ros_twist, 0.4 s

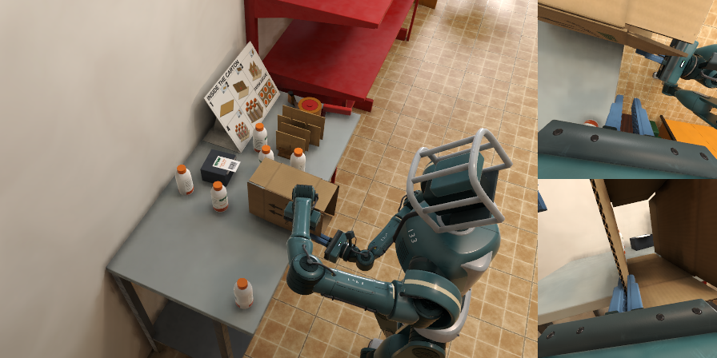R 435 -82 907, 99 -15 -2, -15 -99 1, 3. L 455 8 1043, 0 1 -100, -100 6 0, 17. Base. Camera 194 862 2432, 25 -57 -78, -92 -39 -1

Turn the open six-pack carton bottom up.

right_twist: {linear: {x: 0.002, y: 0.008, z: -0.001}, angular: {x: -0.21, y: 0.03, z: 0.00}}
right_gripper: {position: 0.000}
left_twist: {linear: {x: 0.000, y: 0.000, z: 0.000}, angular: {x: 0.00, y: 0.00, z: 0.00}}
left_gripper: {position: 0.016}
cmd_vel: {linear: {x: 0.000, y: 0.000}, angular: {z: 0.000}}
